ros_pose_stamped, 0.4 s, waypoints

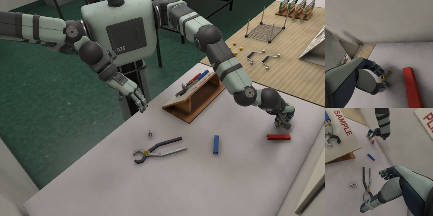R 398 -85 180, 0 0 -100, 76 64 0, 81, tips 13 -10 103, 18 89 104, 3 89 105, -11 90 102. L 596 409 14, -2 8 -100, 12 -99 -8, 25, tips 12 -20 104, 20 -58 105, 5 -58 105, -8 -33 56. Base. Camera 966 -157 675, -69 21 -69, 39 92 -11
right_pose: {position: {x: 0.3976, y: -0.0848, z: 0.1804}, orientation: {x: 0.422, y: 0.907, z: -0.002, w: 0.000}}
right_gripper: {position: 0.0806}
right_thumb: {thumb_x: 0.0125, thumb_y: -0.0103, thumb_z: 0.1033}
right_index: {index_x: 0.0177, index_y: 0.0890, index_z: 0.1043}
right_middle: {middle_x: 0.0033, middle_y: 0.0895, middle_z: 0.1053}
right_ring: {ring_x: -0.0105, ring_y: 0.0899, ring_z: 0.1022}
left_pose: {position: {x: 0.5957, y: 0.4087, z: 0.0137}, orientation: {x: -0.997, y: -0.063, z: 0.008, w: 0.041}}
left_gripper: {position: 0.0251}
left_thumb: {thumb_x: 0.0123, thumb_y: -0.0204, thumb_z: 0.1041}
left_index: {index_x: 0.0198, index_y: -0.0581, index_z: 0.1051}
left_middle: {middle_x: 0.0051, middle_y: -0.0582, middle_z: 0.1050}
left_ring: {ring_x: -0.0082, ring_y: -0.0334, ring_z: 0.0556}
base: {forward: 0.0000, left: 0.0000, turn_left: 0.000}

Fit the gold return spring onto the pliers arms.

right_pose: {position: {x: 0.3980, y: -0.0846, z: 0.1802}, orientation: {x: 0.422, y: 0.907, z: -0.002, w: 0.000}}
left_pose: {position: {x: 0.5955, y: 0.4092, z: 0.0129}, orientation: {x: -0.997, y: -0.062, z: 0.008, w: 0.042}}
left_gripper: {position: 0.0132}
left_thumb: {thumb_x: 0.0123, thumb_y: -0.0265, thumb_z: 0.1042}
left_index: {index_x: 0.0199, index_y: -0.0513, index_z: 0.1052}
left_middle: {middle_x: 0.0051, middle_y: -0.0504, middle_z: 0.1050}
left_ring: {ring_x: -0.0082, ring_y: -0.0334, ring_z: 0.0561}
base: {forward: 0.0001, left: 0.0000, turn_left: 0.000}
